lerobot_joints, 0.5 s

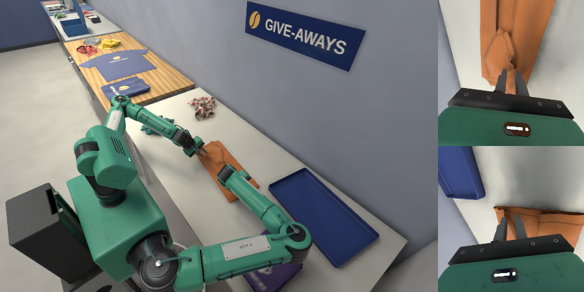R joints 89 28 -98 115 -130 87 7, 591 -69 35, 57 -7 -82, -81 9 -57, 18. L joints 102 61 -111 130 53 -63 -19, 551 247 49, 57 -9 -82, -81 13 -57, 18. Torso joints 504. Base. Camera 71 -511 950, 45 57 -69, 79 -62 0
{"right_j1.pos": 88.8, "right_j2.pos": 28.0, "right_j3.pos": -97.6, "right_j4.pos": 114.9, "right_j5.pos": -129.6, "right_j6.pos": 87.0, "right_j7.pos": 7.3, "right_grip.pos": 16, "left_j1.pos": 101.6, "left_j2.pos": 61.3, "left_j3.pos": -111.1, "left_j4.pos": 130.0, "left_j5.pos": 53.4, "left_j6.pos": -63.0, "left_j7.pos": -19.3, "left_grip.pos": 17, "t1.pos": 504.1, "forward.pos": 0.0, "left.pos": 0.0, "turn_left.pos": 0.0}

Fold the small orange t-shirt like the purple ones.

{"right_j1.pos": 93.2, "right_j2.pos": 29.5, "right_j3.pos": -92.4, "right_j4.pos": 114.9, "right_j5.pos": -108.9, "right_j6.pos": 88.5, "right_j7.pos": -9.4, "right_grip.pos": 16, "left_j1.pos": 109.5, "left_j2.pos": 56.5, "left_j3.pos": -110.3, "left_j4.pos": 126.6, "left_j5.pos": 77.5, "left_j6.pos": -69.8, "left_j7.pos": -36.1, "left_grip.pos": 17, "t1.pos": 504.7, "forward.pos": 0.0, "left.pos": 0.0, "turn_left.pos": 0.0}
